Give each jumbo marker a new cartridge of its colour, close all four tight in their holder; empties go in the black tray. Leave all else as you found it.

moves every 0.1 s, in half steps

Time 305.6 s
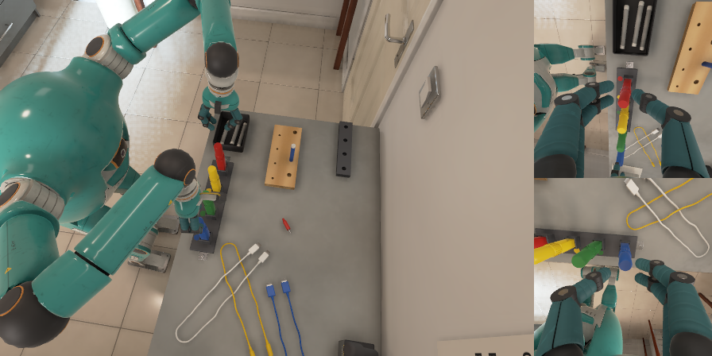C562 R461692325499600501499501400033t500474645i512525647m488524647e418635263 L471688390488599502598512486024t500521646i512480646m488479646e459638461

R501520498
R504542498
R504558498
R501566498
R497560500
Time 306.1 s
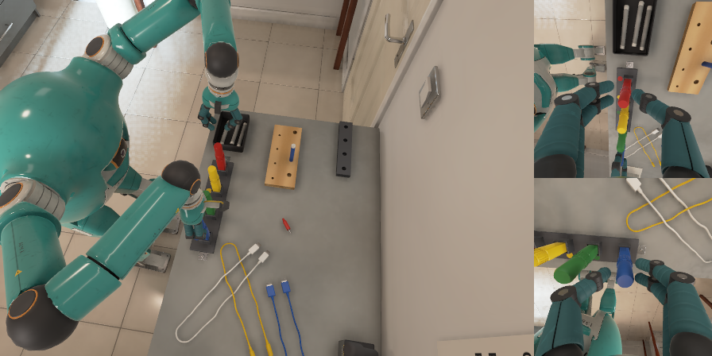C562 R461702324499600500499500400033t500474645i512525647m488524647e420639262 L471688390488599502598512486024t500521646i512480646m488479646e459638461

R499544502500500497500
R499522502
hold
hold
hold
Rt500508500i500494500m500495500
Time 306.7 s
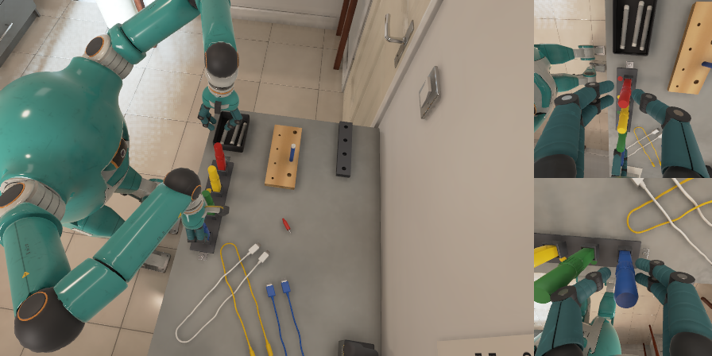C562 R461710324500600500499500400033t500474645i512525647m488524647e421641262 L471688390488599502598512486024t500521646i512480646m488479646e459638461

R501500498500498500500t500510500
R501500498500494500500t500505500i500494500m500495500
R500500500500486500500t500505500i500494500m500494500
R500500500500456500500t500501500i500499500m500499500e500500500
R498500499500422500500t500512496i500491497m500492497
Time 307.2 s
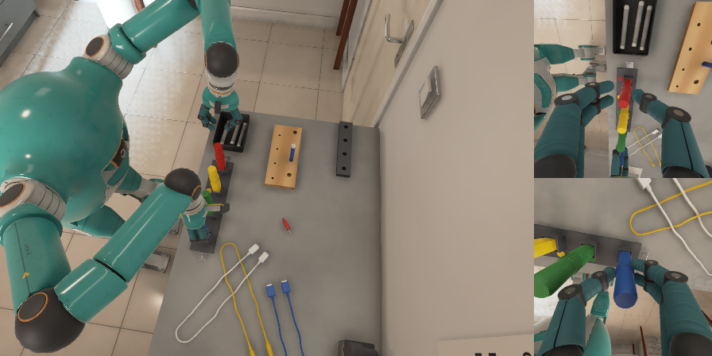C562 R461710324500600500516500401020t500482646i512518647m488519647e421641262 L471688390488599502598512486024t500521646i512480646m488479646e459638461

R498500499500402500500t500522490i500484493m500484494
R498500499500394500500t500525487i500480491m500481492e503510497
R500498497500390500500t500526486m500481492
R500498500500390500500i500479491
R501498498500388500500t500525487e499508494
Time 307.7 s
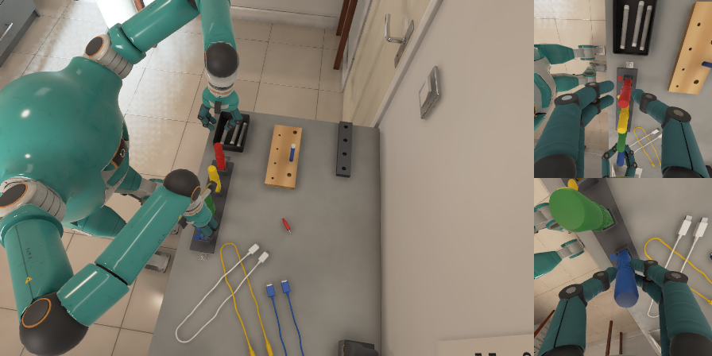C562 R460710324500600500586500449015t500484645i512517646m488516646e421644260 L471688390488599502598512486024t500521646i512480646m488479646e459638461

R500498497500388500500
R500498497500390500500
R501500498500390500500e503510497
R501500498500388500500
R501500498500390500500
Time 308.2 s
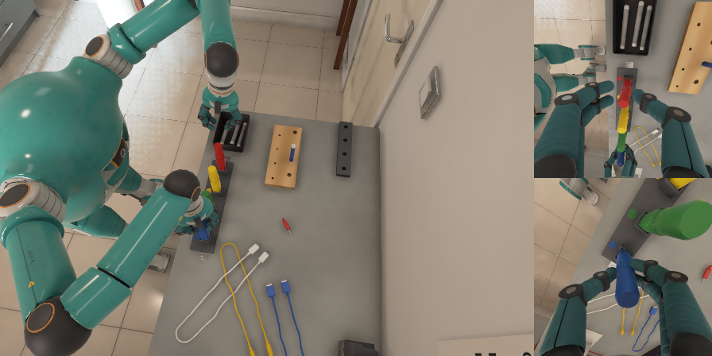C562 R460709323500600500582500558015t500485645i512517646m488516646e422647259 L471688390488599502598512486024t500521646i512480646m488479646e459638461

R501500498500390500500e501508498
R501500498500390500500
R501500498500390500500
R501500498500388500500e504508501
R501500498500388500500
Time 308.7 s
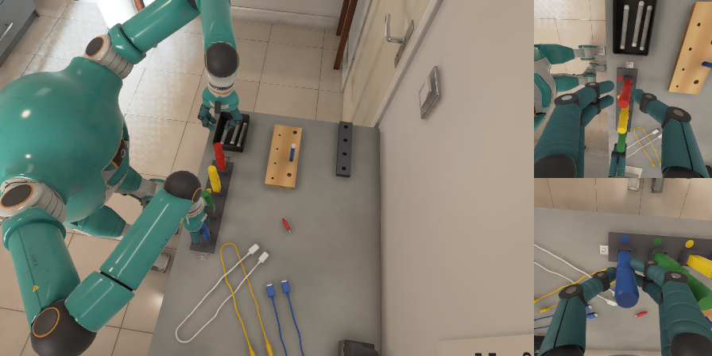C562 R461709323500600500491500600015t500485645i512517646m488516646e422650259 L471688390488599502598512486024t500521646i512480646m488479646e459638461

R503500500500390500500
R502500501500390500500e506508502
R502498501500390500500
R502500501500390497500
R502500501500390497500e503508500
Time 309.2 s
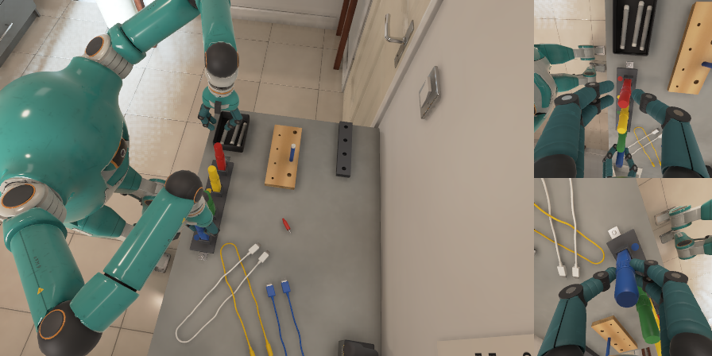C562 R461709323500600501410500543015t500485645i512517646m488516646e423653259 L471688390488599502598512486024t500521646i512480646m488479646e459638461

R502500501500390500500
R500500503500390500500
R500500503500390500500e504508501
R500500503500396500500
R502498501500436500500
